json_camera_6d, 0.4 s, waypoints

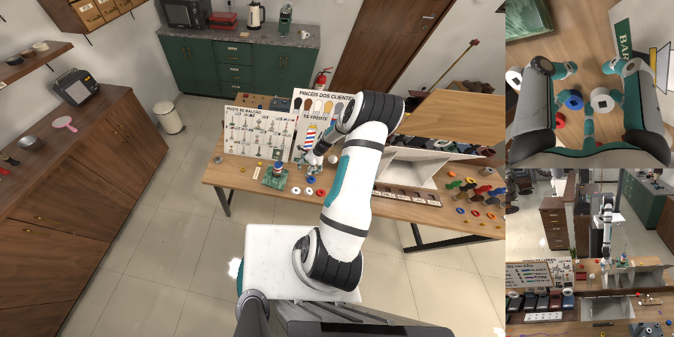R 323 -3 1007, -13 55 83, 99 0 15, 72, tips 0 -44 146, 41 -13 147, 27 35 147, -27 35 147, -42 -13 147. Base. Camera 888, 0 -54 -84
{"arm": {"position": [0.323, -0.003, 1.007], "rotation": [-0.085, -0.836, 0.543, 0.988, -0.002, 0.152], "gripper": 0.072, "thumb": [0.000, -0.044, 0.146], "index": [0.041, -0.013, 0.147], "middle": [0.027, 0.035, 0.147], "ring": [-0.027, 0.035, 0.147], "little": [-0.042, -0.013, 0.147]}, "base": [0.000, 0.000, 0.000]}

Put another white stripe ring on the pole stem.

{"arm": {"position": [0.315, -0.019, 0.982], "rotation": [-0.076, -0.835, 0.545, 0.991, -0.003, 0.132], "gripper": 0.058, "thumb": [0.000, -0.044, 0.147], "index": [0.042, -0.013, 0.147], "middle": [0.018, 0.033, 0.145], "ring": [-0.019, 0.034, 0.146], "little": [-0.042, -0.013, 0.147]}, "base": [0.000, 0.000, 0.000]}
